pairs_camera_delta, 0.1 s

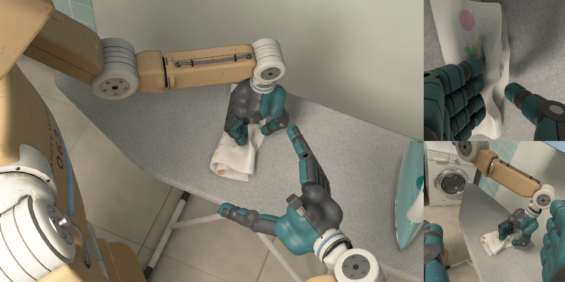R 105 74 1168, -50 -54 68, 76 -65 4, 156, tips 0 -96 181, 43 93 184, 14 93 184, -14 93 184, -43 93 184. L 109 -38 1559, -4 51 86, 98 17 -6, 30, tips 0 30 181, 43 -26 184, 14 -26 184, -14 -26 184, -43 -26 184. Camera 2240, 5 -51 -86

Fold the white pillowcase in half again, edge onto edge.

R: position x=+0 y=+0 z=+0 thumb thumb_x=+0 thumb_y=+0 thumb_z=+0 index index_x=+0 index_y=+0 index_z=+0 middle middle_x=+0 middle_y=+0 middle_z=+0 ring ring_x=+0 ring_y=+0 ring_z=+0 little little_x=+0 little_y=+0 little_z=+0 | L: position x=+1 y=-8 z=-12 grip=-1 thumb thumb_x=+0 thumb_y=+0 thumb_z=+0 index index_x=+0 index_y=+0 index_z=+0 middle middle_x=+0 middle_y=-1 middle_z=+0 ring ring_x=+0 ring_y=+0 ring_z=+0 little little_x=+0 little_y=+0 little_z=+0
